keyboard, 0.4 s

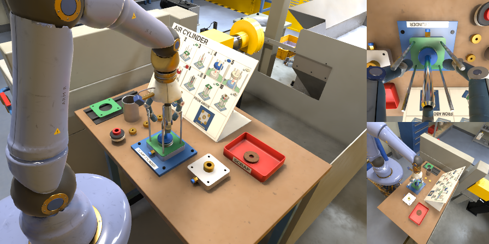R -38 521 639, 0 100 1, -18 -1 98, 55, tips 0 -38 147, 33 19 146, -26 15 146. Base. Camera 646, 2 64 77, 100 -3 0

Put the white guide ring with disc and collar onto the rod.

> r41 s1
